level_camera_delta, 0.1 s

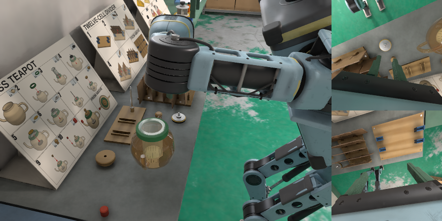R 118 336 1175, 0 100 0, 23 0 97, 110. L 27 498 805, -1 100 0, -74 0 -67, 32. Base. Camera 1409, 0 58 82, 100 0 0

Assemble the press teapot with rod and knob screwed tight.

R500500500 L461467510500469499500 B500500500
